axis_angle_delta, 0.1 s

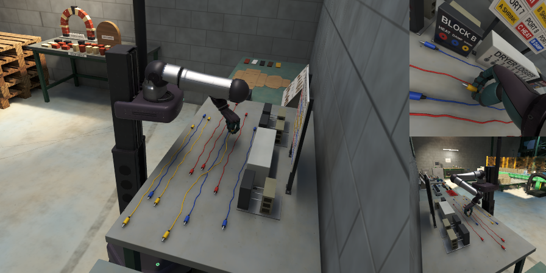R 405 232 55, 1 0 -100, 91 -41 0, 8, tips 15 35 124, 24 59 126, 7 57 125, -10 41 58, -22 41 53. Base. Camera 400 -1215 855, -9 86 -51, 99 13 5

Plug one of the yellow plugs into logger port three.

position: -0.1 -2.2 0.7; rotation: 0.00 0.00 -1.00 15.5; gripper: 0.0; thumb: 0.2 1.7 -0.6; index: -0.2 -1.0 -0.3; middle: -0.1 -0.7 -0.4; ring: 0.0 0.1 -0.2; little: 0.0 0.1 -0.2
